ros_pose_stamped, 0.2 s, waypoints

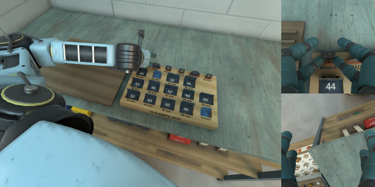R 332 -371 186, 0 0 -100, 0 100 0, 112, tips 19 -66 131, 19 66 131, -19 66 131, -19 -66 131. L 485 297 69, 72 24 -65, 32 -95 1, 29, tips 18 23 131, 19 -23 131, -19 -15 131, -19 16 131. Base. Head 36 56. Camera 110 41 465, 45 33 -83, 59 -81 0
right_pose: {position: {x: 0.3321, y: -0.3709, z: 0.1860}, orientation: {x: 0.000, y: -1.000, z: 0.001, w: 0.001}}
right_gripper: {position: 0.1117}
right_thumb: {thumb_x: 0.0186, thumb_y: -0.0659, thumb_z: 0.1311}
right_index: {index_x: 0.0186, index_y: 0.0657, index_z: 0.1312}
right_middle: {middle_x: -0.0186, middle_y: 0.0657, middle_z: 0.1312}
right_ring: {ring_x: -0.0186, ring_y: -0.0657, ring_z: 0.1312}
left_pose: {position: {x: 0.4847, y: 0.2966, z: 0.0693}, orientation: {x: -0.896, y: -0.151, z: -0.412, w: 0.066}}
left_gripper: {position: 0.0294}
left_thumb: {thumb_x: 0.0184, thumb_y: 0.0226, thumb_z: 0.1310}
left_index: {index_x: 0.0186, index_y: -0.0229, index_z: 0.1311}
left_middle: {middle_x: -0.0186, middle_y: -0.0150, middle_z: 0.1307}
left_ring: {ring_x: -0.0186, ring_y: 0.0156, ring_z: 0.1309}
base: {forward: 0.0000, left: 0.0000, turn_left: 0.000}
head: {pan: 0.628, tilt: 0.976}

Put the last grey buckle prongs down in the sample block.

right_pose: {position: {x: 0.3320, y: -0.3709, z: 0.1861}, orientation: {x: 0.000, y: -1.000, z: 0.001, w: 0.001}}
right_thumb: {thumb_x: 0.0186, thumb_y: -0.0658, thumb_z: 0.1312}
left_pose: {position: {x: 0.4830, y: 0.2959, z: 0.0653}, orientation: {x: -0.909, y: -0.153, z: -0.383, w: 0.061}}
left_gripper: {position: 0.0292}
left_thumb: {thumb_x: 0.0184, thumb_y: 0.0229, thumb_z: 0.1310}
left_index: {index_x: 0.0186, index_y: -0.0228, index_z: 0.1311}
left_middle: {middle_x: -0.0186, middle_y: -0.0099, middle_z: 0.1291}
left_ring: {ring_x: -0.0186, ring_y: 0.0099, ring_z: 0.1291}
